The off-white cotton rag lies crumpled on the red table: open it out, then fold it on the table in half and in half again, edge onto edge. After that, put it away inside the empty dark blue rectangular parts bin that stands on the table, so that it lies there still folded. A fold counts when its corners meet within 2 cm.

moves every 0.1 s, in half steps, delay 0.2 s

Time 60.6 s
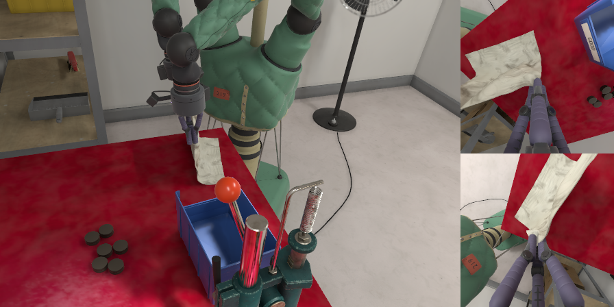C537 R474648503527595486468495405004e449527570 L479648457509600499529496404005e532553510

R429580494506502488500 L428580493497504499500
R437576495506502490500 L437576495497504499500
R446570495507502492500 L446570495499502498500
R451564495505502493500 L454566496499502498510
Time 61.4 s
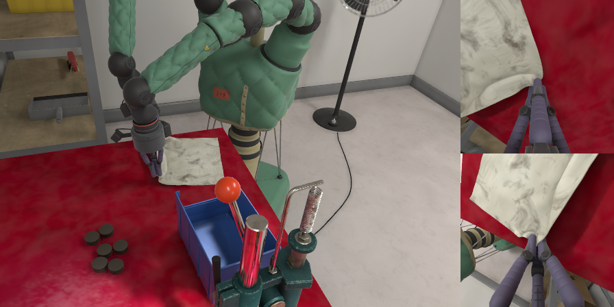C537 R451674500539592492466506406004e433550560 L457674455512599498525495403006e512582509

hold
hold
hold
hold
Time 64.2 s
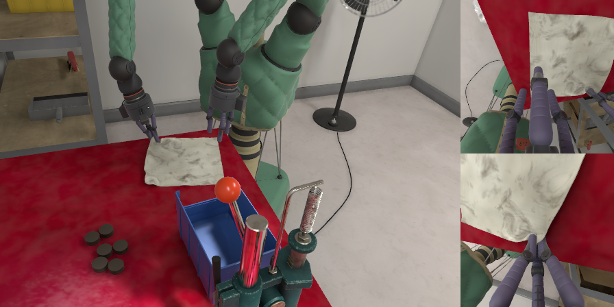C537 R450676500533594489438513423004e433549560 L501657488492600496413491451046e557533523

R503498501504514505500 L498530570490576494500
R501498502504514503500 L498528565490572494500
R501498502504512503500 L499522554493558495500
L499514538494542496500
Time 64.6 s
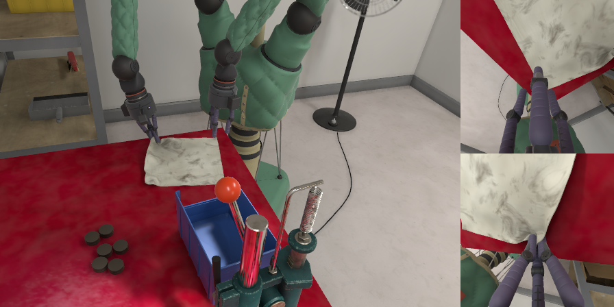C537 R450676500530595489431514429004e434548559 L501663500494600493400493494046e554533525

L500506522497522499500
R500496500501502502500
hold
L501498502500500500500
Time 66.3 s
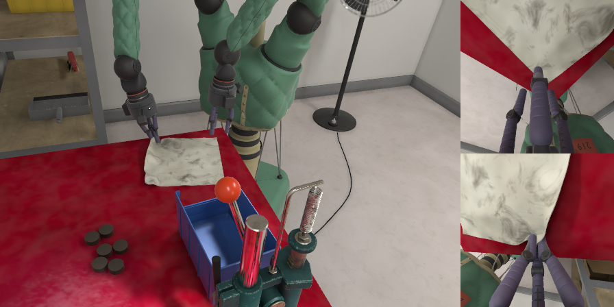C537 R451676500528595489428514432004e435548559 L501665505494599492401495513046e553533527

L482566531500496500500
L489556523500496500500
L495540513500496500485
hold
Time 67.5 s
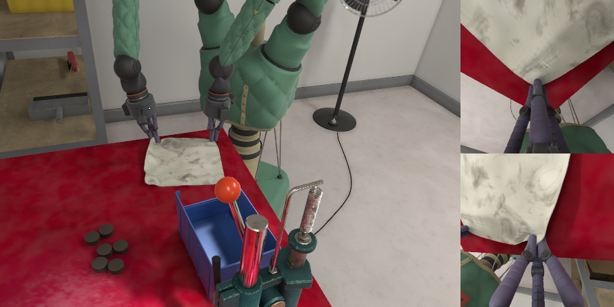C537 R451676500528595489428514432004e435548559 L497678510494600492401495509003e546543525

hold
hold
L503500501500500500510
L503498501500500500519
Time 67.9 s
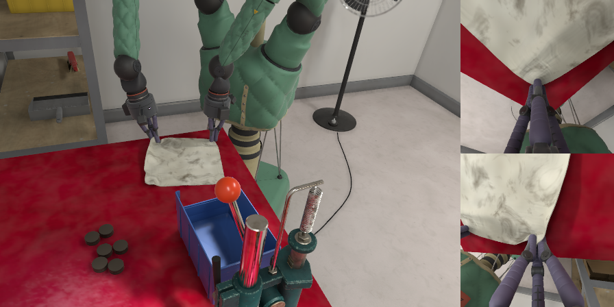C537 R451676500528595489428514432004e435548559 L497678510494599491401495510003e546543526

L503496501
L502492499500500500532
L499490498502500499500
L498488496504500498534
L496490495505500496500
L494490492506500495505
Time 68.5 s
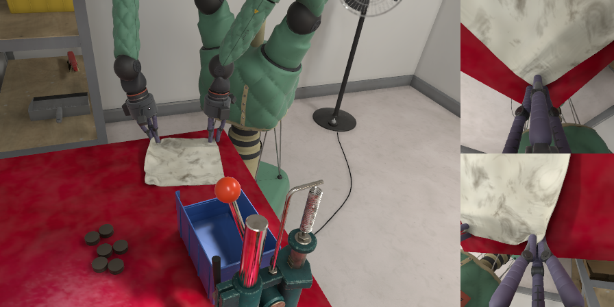C537 R451676500528595489428514432004e435548559 L497678510494599492401495510035e546542525

L494498492506500495500
L497502493505500497500
L498510496504500498500
L499510498502500499484
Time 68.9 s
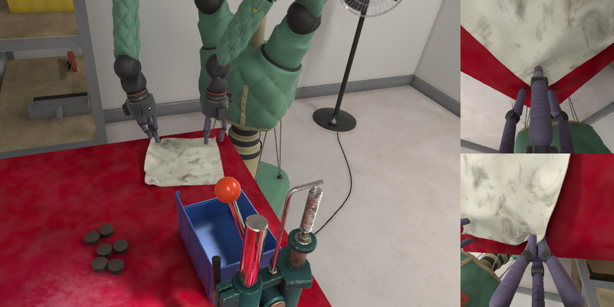C537 R451676500528595489428514432004e435548559 L496677508497600495400498510049e544543523

L500506500500498500500
L501500502500496500469
L500500500500498500500
L502502499500502500490
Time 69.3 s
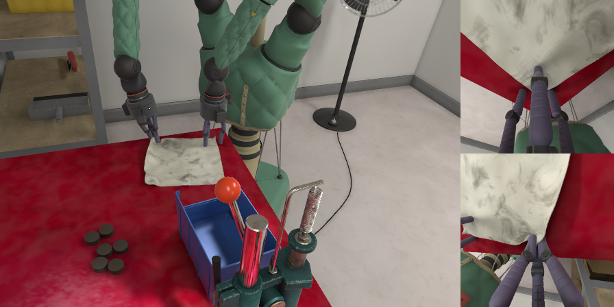C537 R451676500528595489428514432004e435548559 L496678508498600497400498509044e543544522

L502502499498502501490
L503502501498500501491
L503502501498500501491
L503502501500502500491
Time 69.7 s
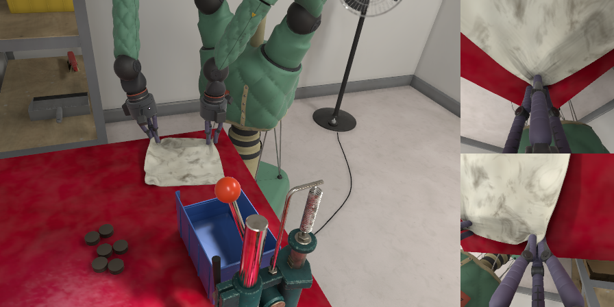C537 R451676500529595489428514432004e435548559 L496678508497600496400498509017e543544522

L504504503500502500490
L502504504500502500490
L503502501500500500495
hold
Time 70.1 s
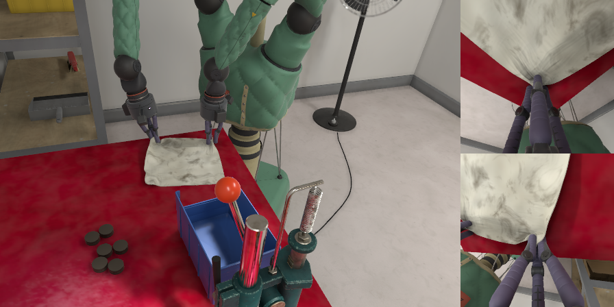C537 R451676500528595489428514432004e435548559 L496679508497600496401498510008e543544522

L501502502500500500493
L501502502500500500493
L502502504500500500495
hold
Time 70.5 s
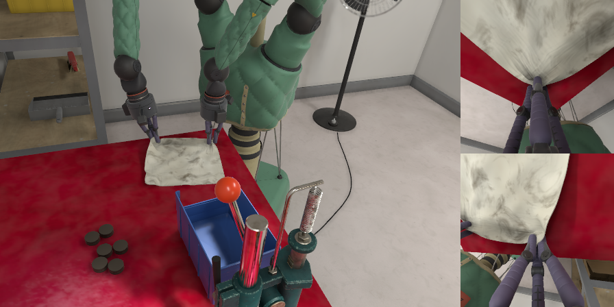C537 R451676500528595489428514432004e435548559 L496679507497600496401498510007e543544522

hold
hold
hold
hold
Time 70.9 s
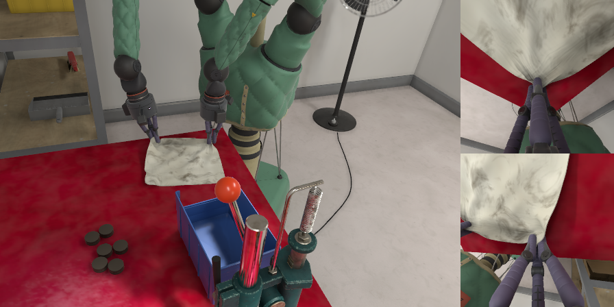C537 R451676500528595489428514432004e435548559 L496679507497600496400498510007e543544522

hold
R503484501498496501500 L504486505500498500500
R505470502496488502500 L508468507498496501500
R512444501494478505500 L511434508496492502500
R517424503493470508500 L513406509493490503500
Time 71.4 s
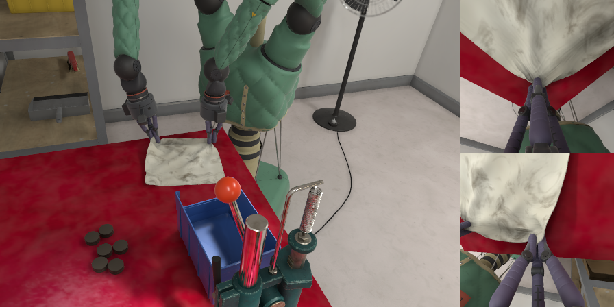C537 R451674500528595489429513430004e435546560 L496677508497600496400498509006e544543523

R523402502493466508500 L521386512493488503500
R530390503493466508500 L528378517492488502500
R538382504495466507500 L534376519494488501500
R541378502495468507500 L537374522494488501500
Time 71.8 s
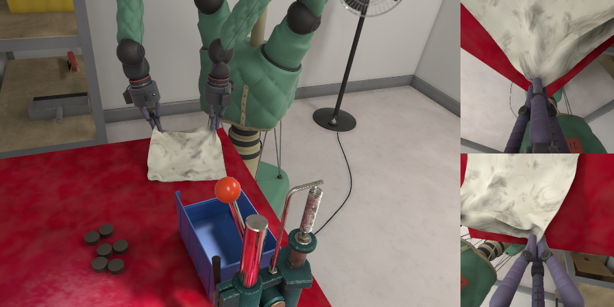C537 R454660500526596490443507418004e440536565 L499660510496600491400496503006e553531531

R541376502495472507500 L540376523496488500500e579430562
R541376502494474505500 L540376523496490500500
R542380504495480504500 L537380522497492499500
R539388503497482504500 L536386518497494499500
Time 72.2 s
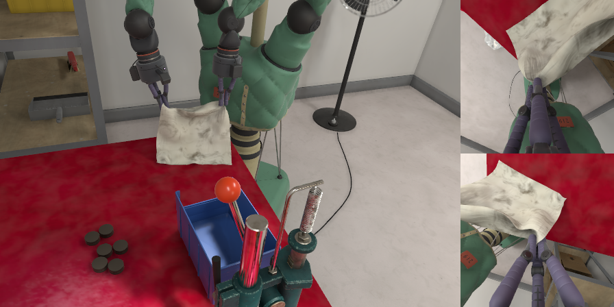C537 R461640500523597490457501410004e447524573 L505640513496599487400495496006e567518543

R530408503499488503500 L528408516
R521434503500492500500 L521432512500496500500
R512462501500496500500 L512462507500498500500
hold
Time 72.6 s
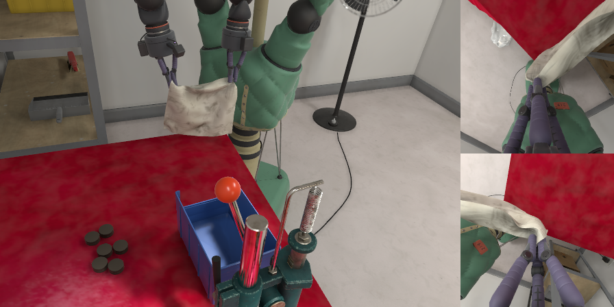C537 R466624501522597491465499406004e452518580 L510624516496599486400495493006e578513552

hold
hold
hold
hold
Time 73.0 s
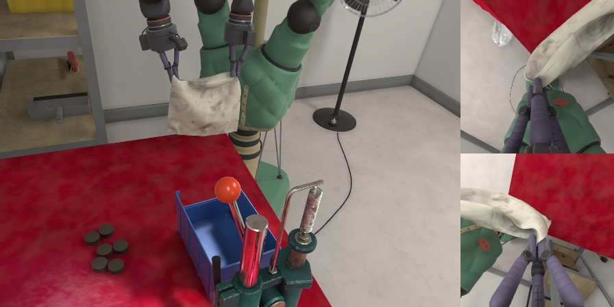C537 R467622501522597491466499406004e453517581 L511622516496599486400495493006e580512553

hold
hold
hold
hold
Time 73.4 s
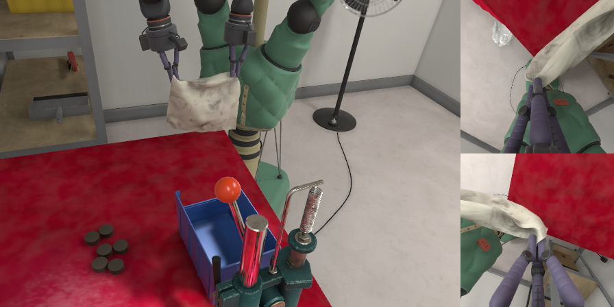C537 R467622501522597491466499406004e453517581 L511622516496599486400495493006e580512553

hold
hold
hold
hold
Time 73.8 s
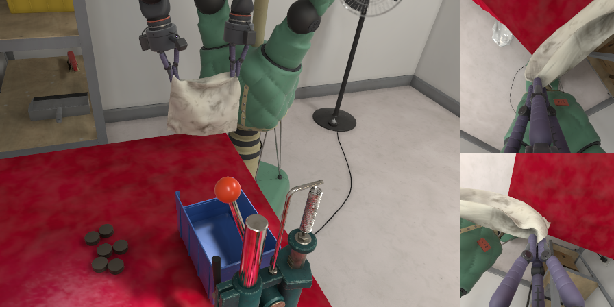C537 R467622501522597491466499406004e453517581 L511622516496599486400495493006e580512553

hold
hold
hold
hold
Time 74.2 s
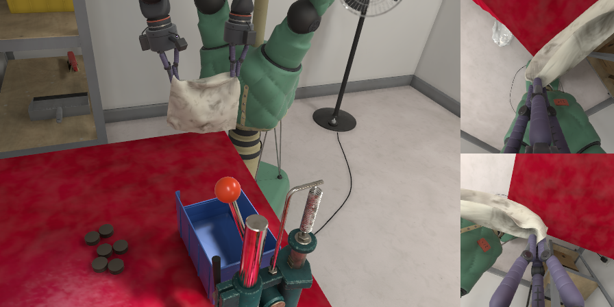C537 R467622501522597491466499406004e453517581 L511622516496599486400495493006e580512553

hold
hold
hold
hold
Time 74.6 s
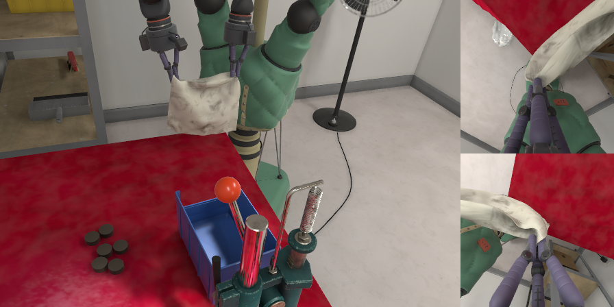C537 R467622501522597491466499406004e453517581 L511622516496599486400495493006e580512553

hold
hold
hold
hold
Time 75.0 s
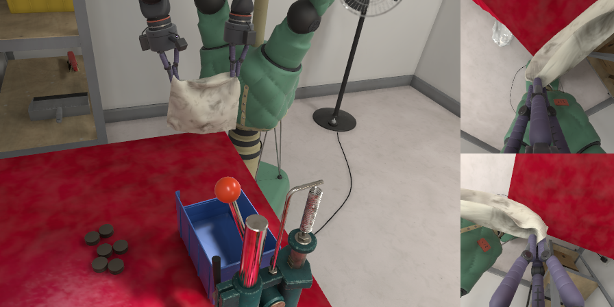C537 R467622501522597491466499406004e453517581 L511622516496599486400495493006e580512553

hold
hold
hold
hold
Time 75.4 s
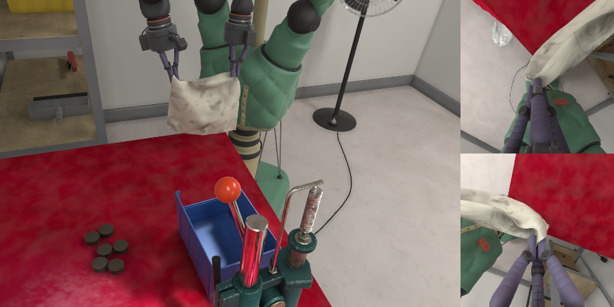C537 R467622501522597491466499406004e453517581 L511622516496599486400495493006e580512553

hold
hold
hold
hold
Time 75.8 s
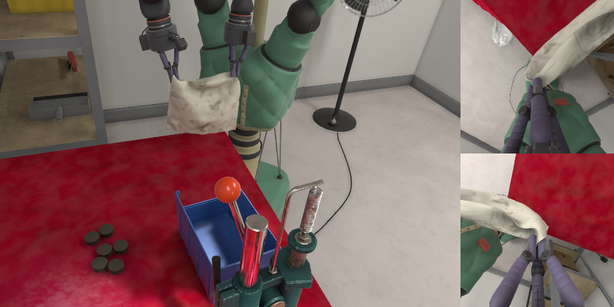C537 R467622501522597491466499406004e453517581 L511622516496599486400495493006e580512553

hold
hold
hold
hold
hold
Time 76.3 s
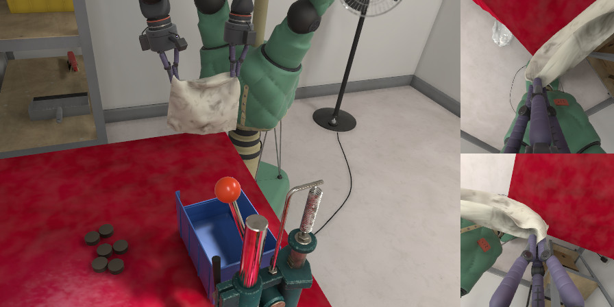C537 R467622501522597491466499406004e453517581 L511622516496599486400495493006e580512553

R502508499 L502504499
R505522496 L502514495
R507542483 L507530483
R512556470 L512540470
R519560451 L519548453
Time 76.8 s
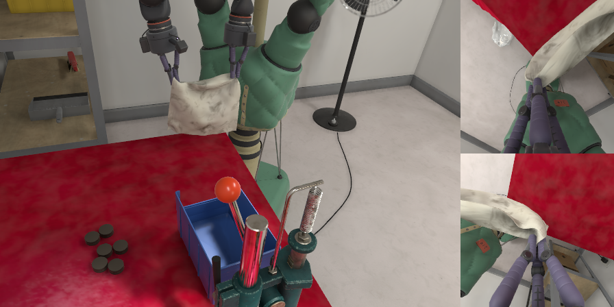C537 R467625500522597492466500406004e453519578 L511624515496599486400495493006e579513552

R524560440 L523550438
R527554427 L527550427
R530552424 L529550422
R531550421 L532552423
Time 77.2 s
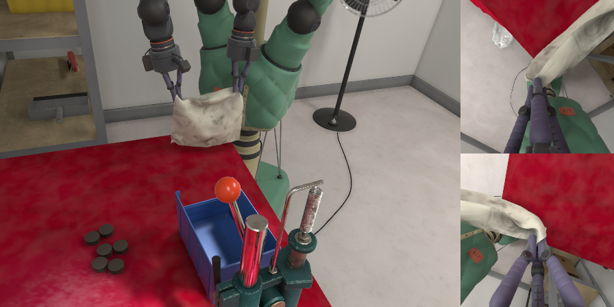C537 R471636490522597492466500406004e453526567 L514633505496599486400495493006e576516545

R531550421 L532554423
R529550422 L530554424
R528550424 L527554423
R526544425 L527548423
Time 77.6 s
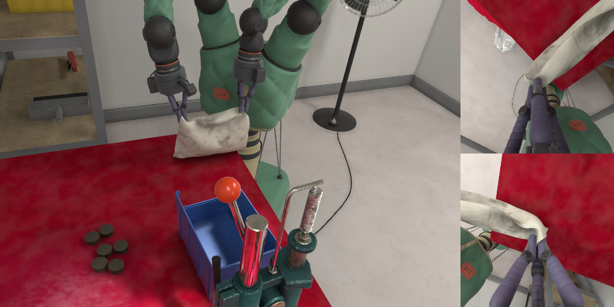C537 R476645476522597492466500406004e457536553 L519642492496599486400495493006e573521536

R526536430 L527544427
R522524440 L522530440
R517516456 L518520458
R508506476 L509508478
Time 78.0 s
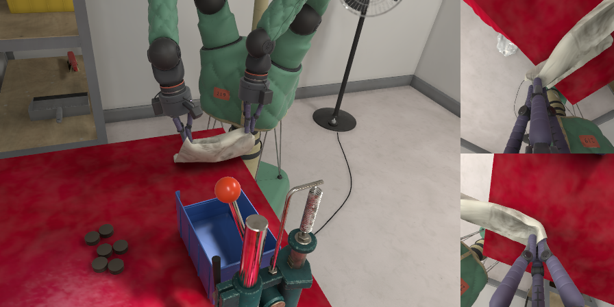C537 R480652464522597492466500406004e461546543 L524650479496599486400495493006e572526527

hold
hold
hold
hold
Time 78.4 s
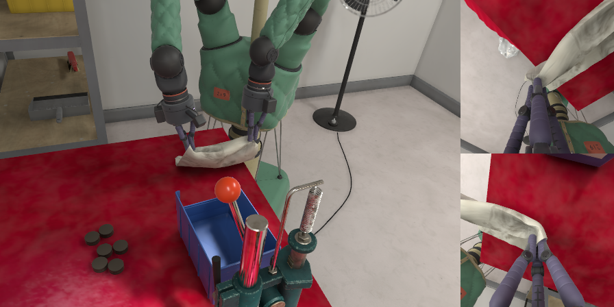C537 R481653461522597491466499406004e462549541 L525652476496599486400495493006e572528525

hold
hold
hold
R497496504 L497496504
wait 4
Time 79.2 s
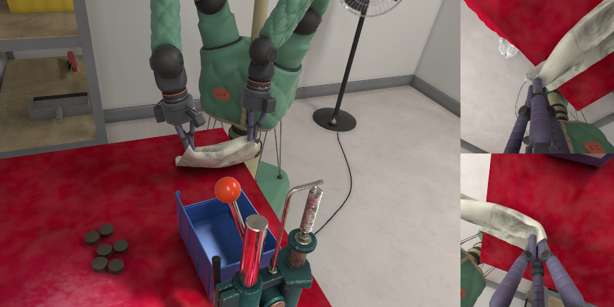C537 R481653461522597491466499406004e462549541 L525652476496599486400495493006e572528525

R496502511502498495500 L498504510496500502500
R494510520504498489500 L494512520495500504500
R487526537506496480500 L490528540491502509500
R482538551508494471500 L486542553486504513500
R477552562510492466500 L485556565484504517500
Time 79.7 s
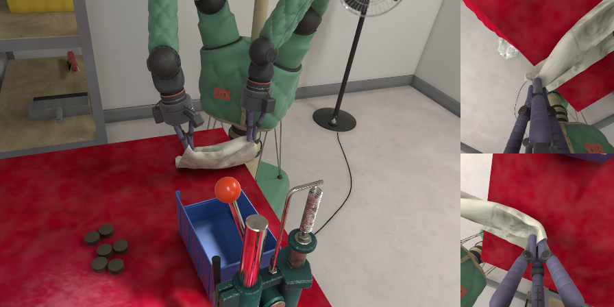C537 R480655463527596493467503406004e460549542 L524654478494598484401493493006e572528526

R478560564511492463500 L482566569485504519500
R479566561510494466500 L483568566486504518500
R481564553510494471500 L486564558487504515500
R486556545507496477500 L489556550488502512500
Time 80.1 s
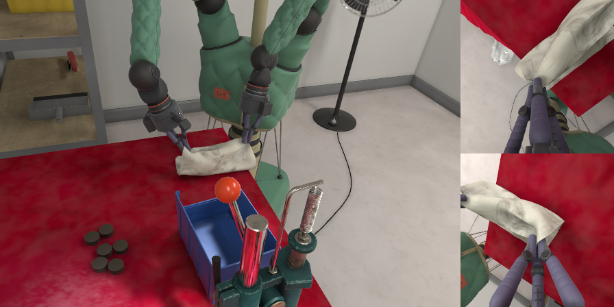C537 R476665473546589501473515405004e450557542 L521665489484596475402483497006e573535533

R491548536507496481510 L491548542492502511505
R492534526505498487504 L495538531495502507500e502544532
R493524519502498490511 L497526521495502504514e499530516
R496510511502498495500 Le498514505
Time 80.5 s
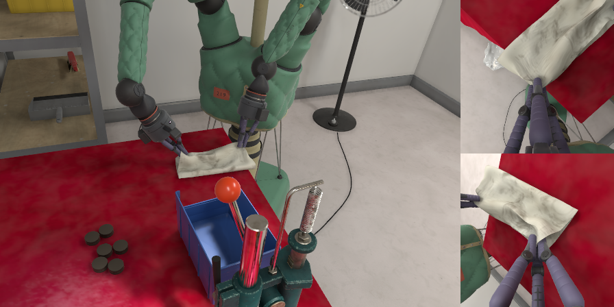C537 R474674480556582505477522405004e445565541 L519674496478593470403476499006e574545542

R497502508501498497514 L499502507498500501523
R497492504 L501494506e497498495
R494484501500500500511 L503488505500500500510e500488491
R481470498 L504474509e505476496
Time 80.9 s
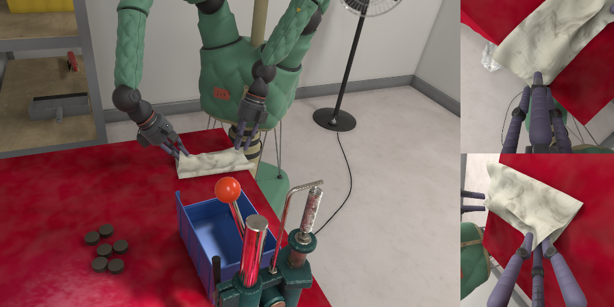C537 R473676481558581507479523405025e443567541 L519675497477592469403475500034e574547544

R470458497 L508462512e511466504
R463454498 L510458515e513464509
R466460499 L509462514e511472508
R479474501 L507476510e508478503
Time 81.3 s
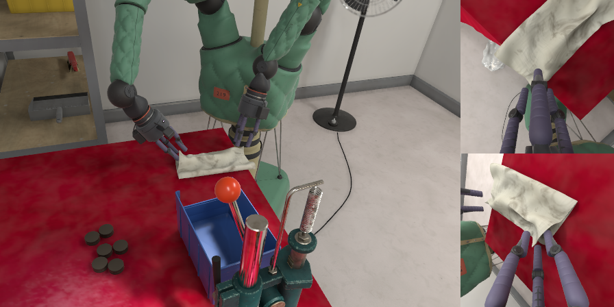C537 R469670480558581506479523405028e442564543 L520671499477592469403475500038e576542544

R489486501 Le503488496
hold
hold
hold
